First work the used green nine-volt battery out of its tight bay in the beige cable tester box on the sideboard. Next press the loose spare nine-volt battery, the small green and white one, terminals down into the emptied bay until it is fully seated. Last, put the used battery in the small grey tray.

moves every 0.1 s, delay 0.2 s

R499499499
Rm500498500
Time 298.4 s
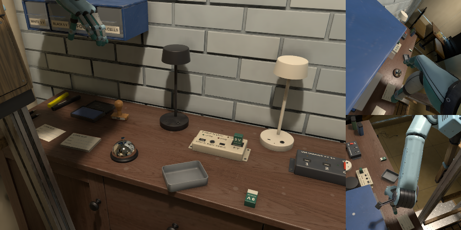C528 R437556479500600500592500462096t515488623i521606624m504606625r487607622l472604602e452466411

Ri498500500m500481499r500489501l500498501
Ri496500500m500456485r500458494l502476507
Ri495500500m502445462r502437467l506446496
Rm502460456r503450448l507439468
Ri498500500l505462455
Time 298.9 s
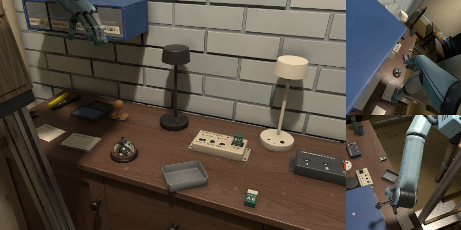C528 R437556479500600500592500462091t515488623i519605624m504583622r487589622l472597606e452466411

Rl501489465
Rm500499494l500500486
Ri499500500m500500495r500501495l500501494
R506494494500499500500t500503501i500496501e509497494
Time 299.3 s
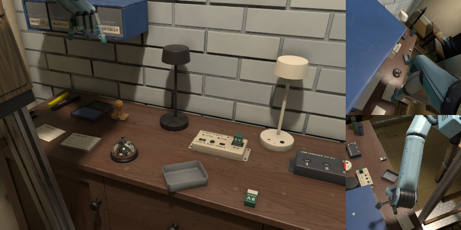C528 R437556479500600500592500462071t515488623i516605624m506544580r490540572l479537570e452466411

R517485487500497500500t500507501i500493501e518489483
R533479478500493500500t500510501i500491501r500500499
R547478471500488500500t500511500i500490500
R556486468500483500500t500510500i500490500
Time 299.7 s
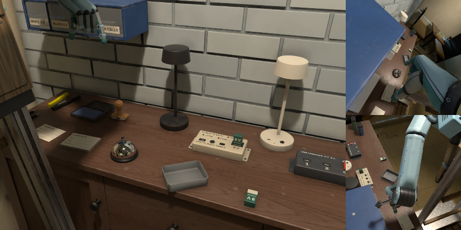C528 R438554478500600500593500463066t515491624i515601625m506544574r490540566l478539560e454465409

R562497468500480500500t500510500i500490500
R563511472500477500500t500511500i500490500
R563522475500476500500t500511500i500489500
R561530479500475500500t500511500i500489500
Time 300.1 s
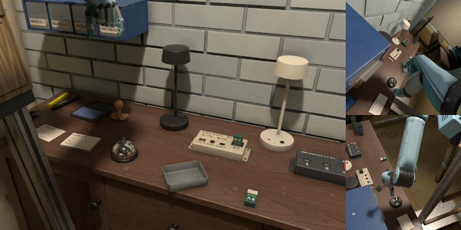C528 R453549470500600500597500476049t515503624i515589625m506544574r490540566l478539560e465456395

R559535481500475499500t500510500i500489500
R558538483500475499500t500509500i500496500
R557539483501475500500t500502500i500496500
R557539484501475500500t500502500
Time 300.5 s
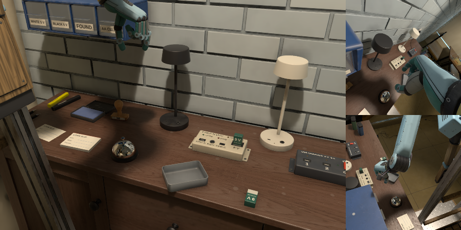C528 R476558461500600500600500506026t515518624i515574625m506543574r490540566l479539560e477454382

R558539483501475500500t500503499i500495499l500500499e539521466
R558539484501475500500t501516496i502483496m500500498r500500497l501501498e539525466
R558539484501474500500t499500500i499500500m500500501r499500500l501500500e538528466
R558539484501474500500t500508499i500493499m500500499r500500499l500500499e535530467
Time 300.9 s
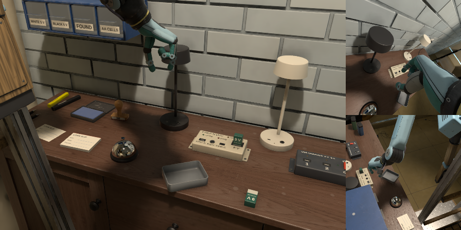C528 R495571456500600500594500534020t515522624i516570625m506543574r490540566l478539560e489459372

R558540483501475500500t499493502i498509502m500500501r500500501l500500501e533532468
R558540484501475500500e530534470
R558540485501475500500t500494501r500500501e527535474
R557539487501475499500i500502500
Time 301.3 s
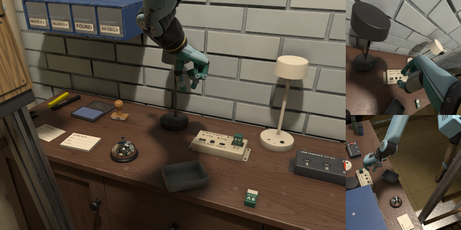C528 R514584451500600499580501560009t515529623i516564624m506543573r490540565l479539559e501469361

R555538489501477499500
R551536492501479499500
R546534496501481500500
R538528499501483500500
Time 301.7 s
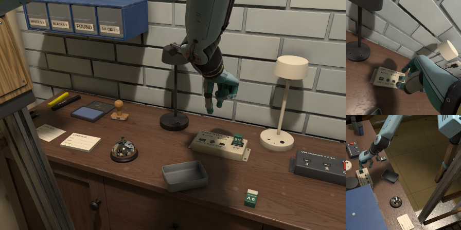C528 R533598446500600500560501580018t515524624i515570625m506543574r490540566l479539559e509479355

R529522502500487500500
R520513502500491499500
R511508502500495499500
hold
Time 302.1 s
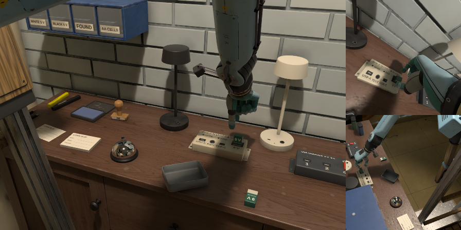C528 R547608445499600500542500591018t515524624i515570625m506543574r490540566l479539560e509486362

R501501500
hold
hold
hold
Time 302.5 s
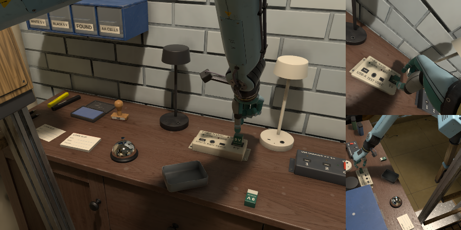C528 R550611446500600500538500592018t515524624i515570625m506543574r490540566l479539560e508488366

hold
R499498499
R499497499
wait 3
R499508500t500501500i500499500
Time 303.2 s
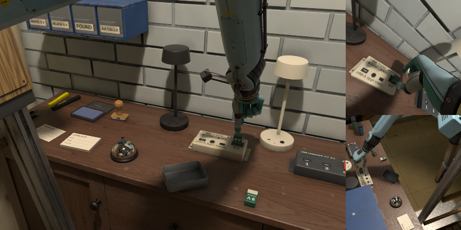C528 R550610446500600500538500592018t515524624i515570625m506543574r490540566l479539560e508487365

R499516500t500505499i500497499
R499525500t500501500i500500501
R499527500
R499523500i500501501
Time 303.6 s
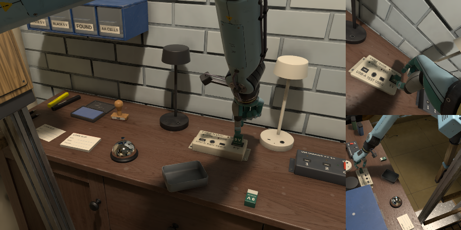C528 R550613446500600500538500592015t515526624i515568625m506543574r490540566l479539560e509489365

R500518500t500500501i500497499
R499511500t500504500i500493499
R499506500t500505500
Rt500506500
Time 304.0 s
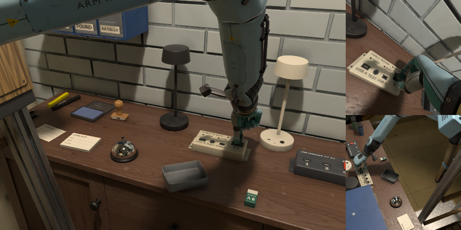C528 R550621446500600500538500592016t515525625i515568625m506543574r490540566l479539560e512497364

Ri500496500
R499500500t500504500i500496500
Rt500505500i500496500
Rt500505500i500501500
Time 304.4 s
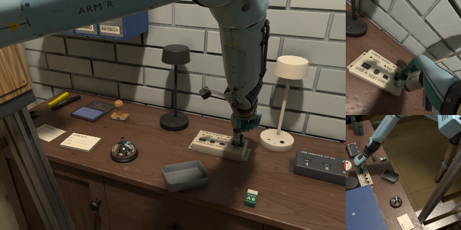C528 R550622446500600500538500592006t515531625i516563625m506543574r490540566l479539560e513499363

Rt501513496i502487496m500500499r500500499l500500499
Rt503526489i505474489m500500497r500500497l500500497
Rt505535481i507464481l501500497
Rm500500497r500500497
Rt504536482i507465481m500500497r500500497l501501498
Rm500500497l501500498
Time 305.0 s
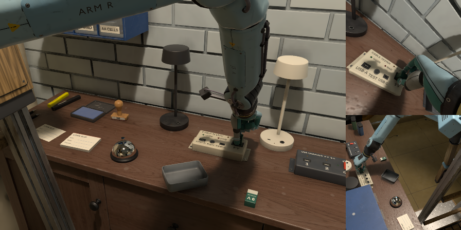C528 R550623446500600500538500592002t515535624i516560625m506543571r490540563l479539557e513500363

Rt505535482m500500497r500500497l500500498
Rm500500497r500500497l500500498
hold
Rm500500497r500501497l500501498
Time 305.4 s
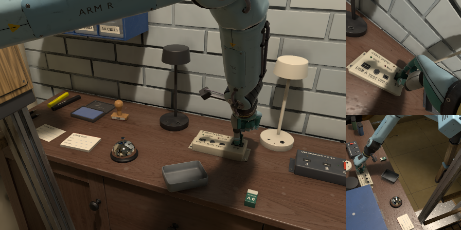C528 R550623446500600500538500592002t515535624i516560625m506544568r490540560l479539554e513500363

R499498500498500501500
R499497501497500502500
R499496502496500502500m500501498r499501499l500501499
R498497501
R498496499501500499500
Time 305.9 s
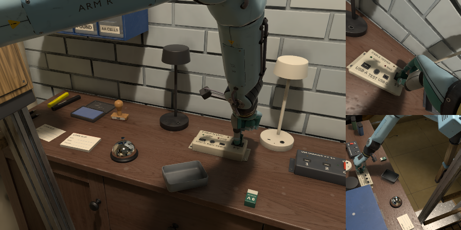C528 R550623446500600499538501592002t515535624i516560625m506544564r490541557l479541552e511498366

R497496497505499498500r500502499
R497494496508499497500e527525439
R498492496
R499491498502500499500
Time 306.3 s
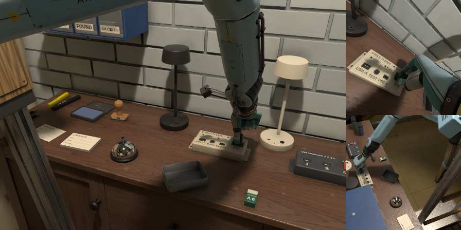C528 R550623446499600497539503592002t515535624i516560625m506545563r490542556l478541551e511498367

R499491501498500501500
R500490502496500501500
R500488502496500501500
R500487500498500500500
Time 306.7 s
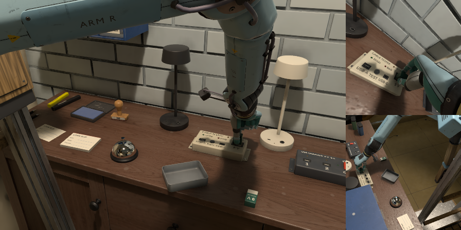C528 R550622446501600502538498593002t515535624i516560625m506545563r490543556l478541551e515501358

R499485499500500500500
R499481498
R497477497502503501500
R496475495504508503500
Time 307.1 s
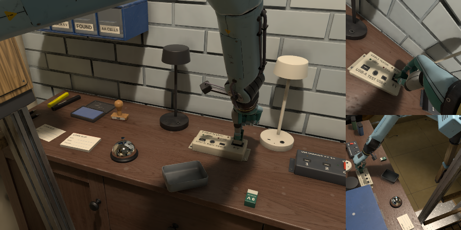C528 R550618446500600499538501592002t515535624i516560625m506545563r490543556l478541551e511495365

R493482489506513505500e519508445
R492490486508516507500e527531425
R490496484510518508500
R491498484511519508500
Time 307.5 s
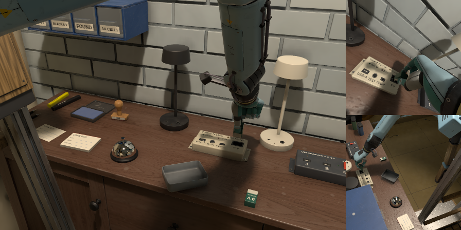C528 R549611445497600503544498590002t515535624i516560625m506545563r490543556l478541551e512491358

R491499484511520508500
R491500484511521508500
R490501484511521508500
R490501484511520508500
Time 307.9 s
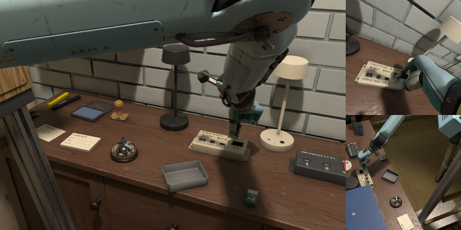C528 R546611440490598515562494578002t515535624i516560625m506545563r490543556l478541551e520507333

R489503484511520508500
R489505484510520508500
R489509484510520508500
R489511484510520508500e487557466
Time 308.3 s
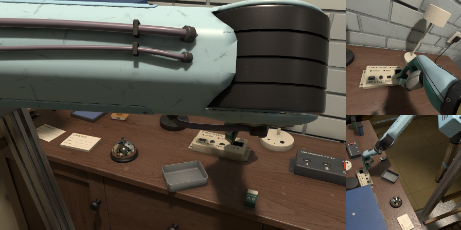C528 R542611436487594530579492560002t515535624i516560625m506545563r490543556l478541551e520523316

R489515484511520508500
R488518485511520509500
R488519486510519508500
R490518488508516507500
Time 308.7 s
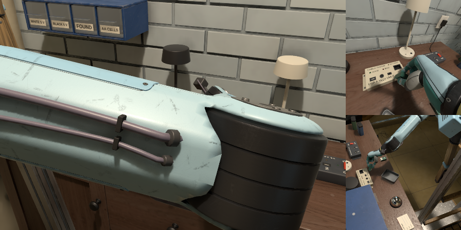C528 R539615431486589544592495540002t515535624i516560625m506545563r490543556l478541551e516541305

R492514491506512505500
hold
R497503498
hold
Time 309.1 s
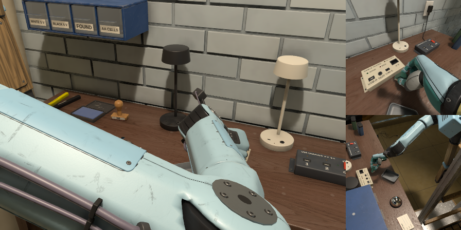C528 R536621427489583555598500521002t515535624i516560625m506545563r490543556l478541551e510557298

hold
hold
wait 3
R499500501
Rt506535483i507465481
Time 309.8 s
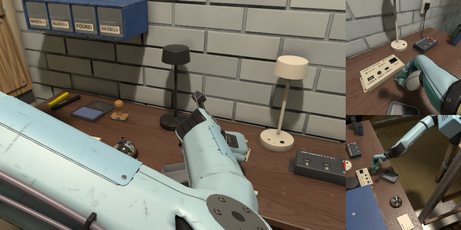C528 R536622426489582556598500519002t515535624i516560625m506545563r490543556l478541551e509559297

hold
hold
R500504500t504527488i505473487
R500508500t501510497i501490497e495510500
R500512500t500499500i500501500e494512501
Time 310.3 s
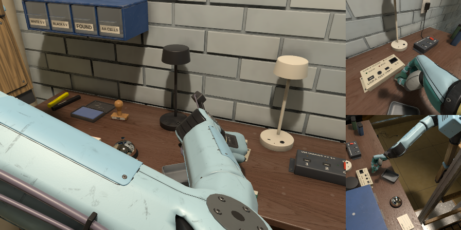C528 R536622427489582556598500519002t515535624i516560625m506545563r490543556l478541551e509560297

R499511500e495511501
R500509497
R500506494
R501504492501500500500
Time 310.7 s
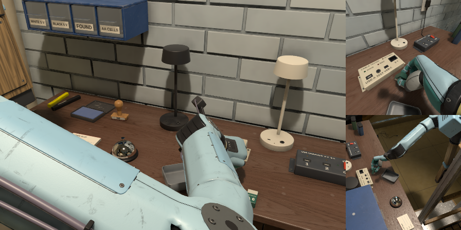C528 R536626427489582556598500519006t515533624i516563626m506545563r490543556l478541551e508562298

R501504492m500499511r500497510l501498508
R501504492t500506498i500494498r500497509
R501505493501500500500t501511497i501489497m500500505r500499504l500499504
R501505493t501516495i502485495m500500497r500500497l500500498
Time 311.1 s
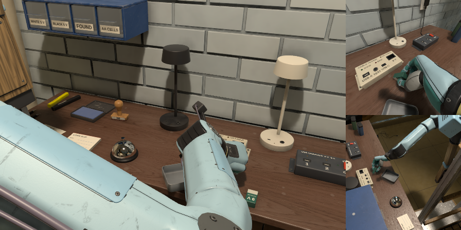C528 R536628424489582557598500519005t515533624i516563625m506543568r490541561l479540555e507564296

R500506494t502519493i503481493m500500497r500500497
R500505495t502518494i503483494m500500497r500500497l501501498
R500505497t502517494i503484494m500500497r500501497l501501498
Rt501515495i502485495l501501498
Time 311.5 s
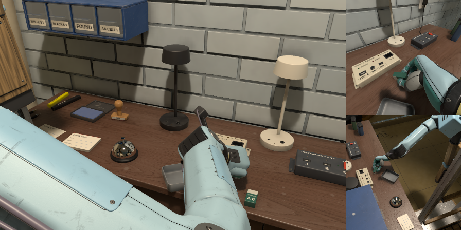C528 R537629422489581558598500519003t515534624i516561625m506543569r490540561l479539556e505564293

Rt501514496i502487496m500500497r500501497l500500498
R499500500t501513496m500500497l500500498
R499500500i502488496
Rt501511497i501490497m500501498r500501499l500501499
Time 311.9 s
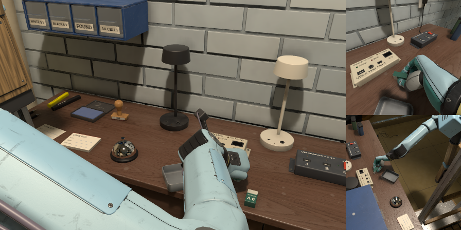C528 R537630421489581558598500519003t515534624i516561625m507544565r490541558l479541553e505565293

Rt501509497i501491497l500501499
Rt501505499i501496499
R499498501499500500500t500501500i501500500m500499501r500499500l500499501
R499498501498500499500t500499500l500499501
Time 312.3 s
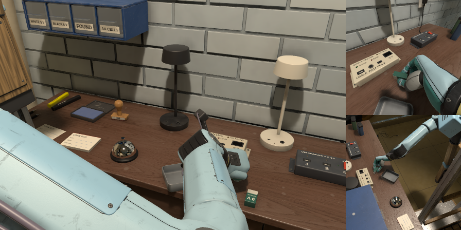C528 R537631421489581558598500519004t515534624i515561625m507545563r490542556l478541551e505565293

Ri500501500
R500493498500500500500t500499500
R501484493i499501500
R501480491502500500500t500495500i499504500r500500501e504482489
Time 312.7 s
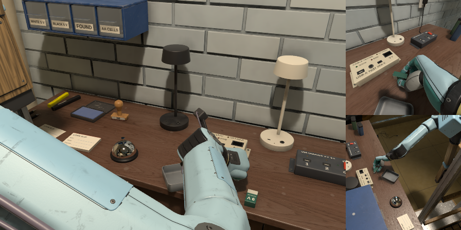C528 R537630421489582556598500519006t515532624i516563625m507544564r490541557l478540552e505564293

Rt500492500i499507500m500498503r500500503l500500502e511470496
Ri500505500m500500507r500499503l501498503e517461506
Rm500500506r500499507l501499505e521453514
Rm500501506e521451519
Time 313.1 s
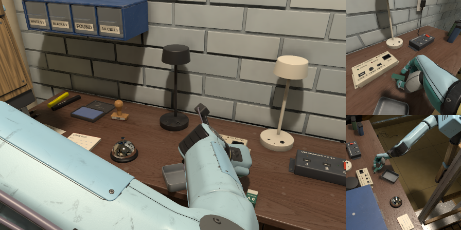C528 R537625419489581558598500519014t515526624i515568625m507542566r490541559l478540553e507559291

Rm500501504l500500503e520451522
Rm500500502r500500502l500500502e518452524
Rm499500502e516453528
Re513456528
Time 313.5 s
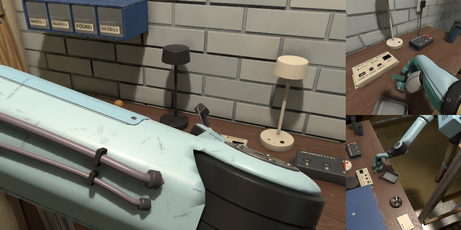C528 R537625419489581558598500519017t515524624i515569626m507543573r490540565l479539558e513544296

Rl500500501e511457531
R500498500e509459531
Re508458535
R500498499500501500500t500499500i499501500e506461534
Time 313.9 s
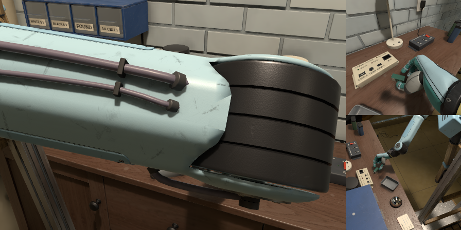C528 R537625419489581558598500519017t515524624i516569626m506543574r491540566l478539559e518530305

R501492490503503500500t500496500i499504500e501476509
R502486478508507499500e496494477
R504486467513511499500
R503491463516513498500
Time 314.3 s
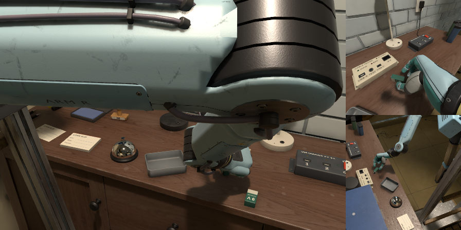C528 R538624418490580559599499517021t515522624i515572626m506543574r491540566l478539560e520518315

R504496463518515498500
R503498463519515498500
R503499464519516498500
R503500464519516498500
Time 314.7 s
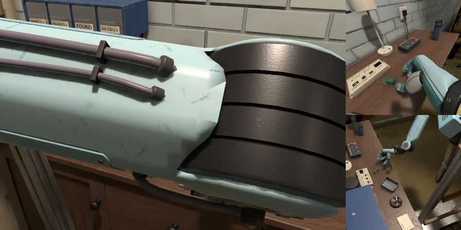C528 R540621406501568573600496502023t515520624i515573626m506543574r491540566l478539560e516525297

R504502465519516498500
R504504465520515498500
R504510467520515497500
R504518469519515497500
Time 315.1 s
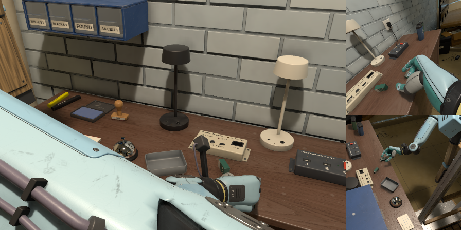C528 R542621395517551584598496483023t515520624i515573626m506543574r491540566l478539560e506543279

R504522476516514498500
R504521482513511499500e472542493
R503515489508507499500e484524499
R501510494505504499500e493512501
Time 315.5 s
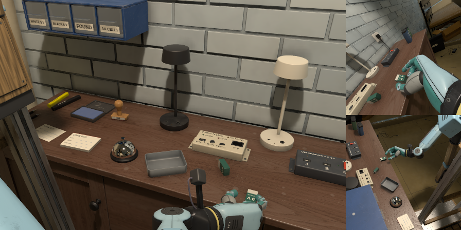C528 R544626385532533589594499466023t515520624i515573626m506543574r491540566l478539560e492562268

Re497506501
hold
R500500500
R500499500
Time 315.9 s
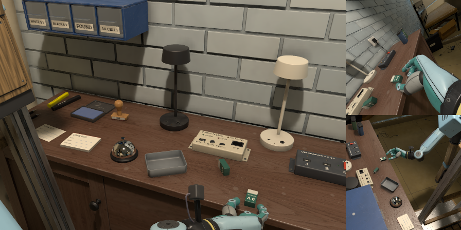C528 R545629383537527589592500462023t515520624i515573626m506543574r491540566l478539560e488569267

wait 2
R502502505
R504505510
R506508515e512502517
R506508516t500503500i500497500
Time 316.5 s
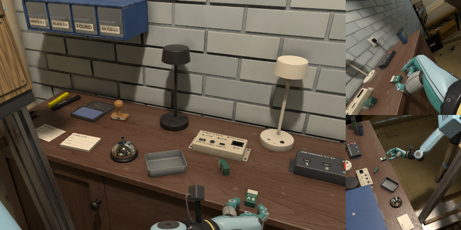C528 R545629383537527589592500462023t515520624i515573626m506543574r491540566l478539560e488569268

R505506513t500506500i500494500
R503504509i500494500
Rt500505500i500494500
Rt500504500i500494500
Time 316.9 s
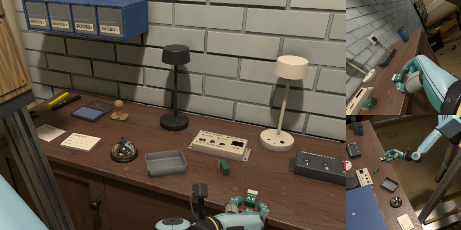C528 R547632388537527589592500462019t515523624i515571626m506543574r491540566l478539560e491570273

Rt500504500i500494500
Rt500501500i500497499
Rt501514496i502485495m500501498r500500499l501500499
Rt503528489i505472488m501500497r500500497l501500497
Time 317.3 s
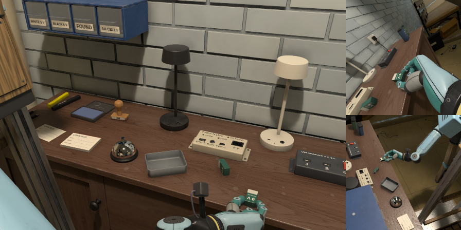C528 R548632389537527589592500462012t515527625i515566626m506543574r491540566l478539560e492571274

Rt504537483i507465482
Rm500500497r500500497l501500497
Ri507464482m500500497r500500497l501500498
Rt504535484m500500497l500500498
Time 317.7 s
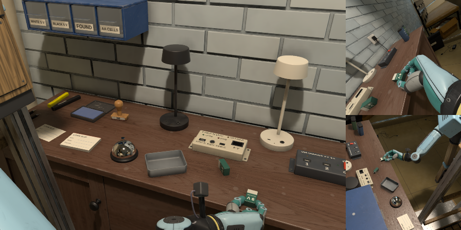C528 R547632389537527589592500462009t515529624i515564625m507543572r491540563l479539557e492571274

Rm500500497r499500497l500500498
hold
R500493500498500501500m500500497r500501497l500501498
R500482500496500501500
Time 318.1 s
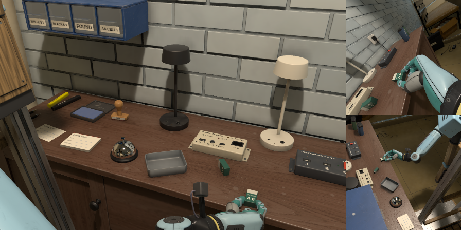C528 R547632389537527589592500462009t515530624i516564625m507543568r490540560l479539555e492571274

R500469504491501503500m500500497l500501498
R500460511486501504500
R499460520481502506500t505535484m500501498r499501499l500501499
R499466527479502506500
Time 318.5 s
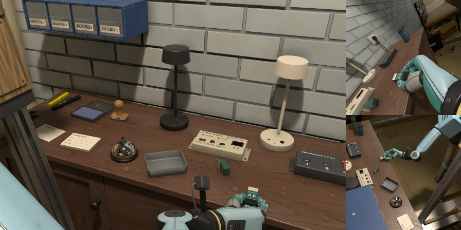C528 R548628389537531588592500461009t515530624i516564625m507544565r491541557l479540552e494566274

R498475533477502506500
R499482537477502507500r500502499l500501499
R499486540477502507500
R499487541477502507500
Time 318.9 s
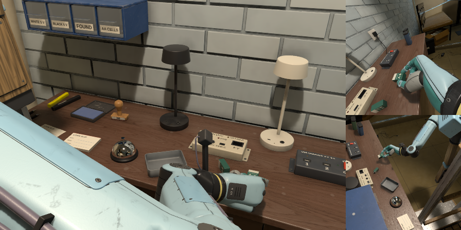C528 R548618396536552578591497460009t515530624i516564625m507545563r490541557l478541551e507549283

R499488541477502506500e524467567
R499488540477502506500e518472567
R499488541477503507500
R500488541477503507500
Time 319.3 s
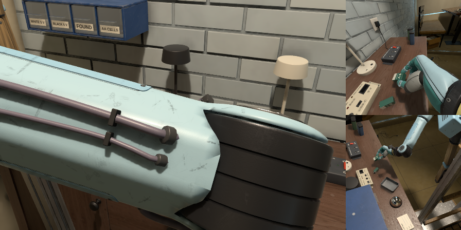C528 R548614408533573561591493459009t515530624i516564625m507545563r490543556l478542551e517537304

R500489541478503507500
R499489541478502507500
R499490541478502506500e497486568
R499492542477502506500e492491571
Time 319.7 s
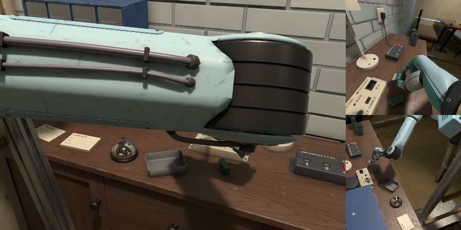C528 R548612419529586542590490458009t515530624i516564625m507545563r490543556l478542551e521529326

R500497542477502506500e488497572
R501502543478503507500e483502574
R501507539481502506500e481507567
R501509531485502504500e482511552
